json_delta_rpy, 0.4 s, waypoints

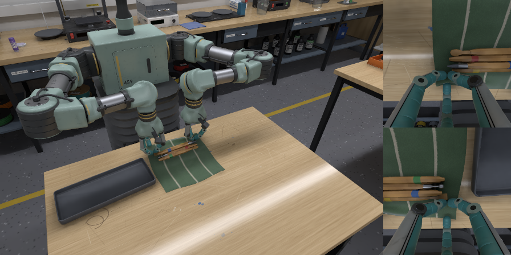R 363 -53 16, 0 1 -100, -52 -85 0, 23, tips 0 -10 146, 9 5 147, -34 19 147. L 365 116 18, -1 0 -100, 48 -88 -1, 13, tips 0 10 147, 8 -5 147, -20 -12 149. Base. Camera 1013 -231 628, -70 37 -61, 47 88 0

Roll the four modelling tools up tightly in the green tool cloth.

{"right": {"position": {"x": 0.7, "y": 0.2, "z": -1.2}, "rotation": {"roll": 0.0, "pitch": -0.1, "yaw": 0.0}, "grip": 0.17, "thumb": {"thumb_x": 0.0, "thumb_y": 0.1, "thumb_z": 0.8}, "index": {"index_x": -0.4, "index_y": 0.5, "index_z": 0.3}, "middle": {"middle_x": -1.1, "middle_y": 0.9, "middle_z": 0.2}}, "left": {"position": {"x": 1.1, "y": 0.8, "z": -5.7}, "rotation": {"roll": 0.3, "pitch": -1.0, "yaw": 0.3}, "grip": 0.02, "thumb": {"thumb_x": 0.0, "thumb_y": 0.2, "thumb_z": 0.1}, "index": {"index_x": 0.6, "index_y": -0.5, "index_z": 0.6}, "middle": {"middle_x": 13.1, "middle_y": 8.1, "middle_z": -2.1}}, "base": {"forward": 0.0, "left": 0.1, "turn_left": 0.0}}
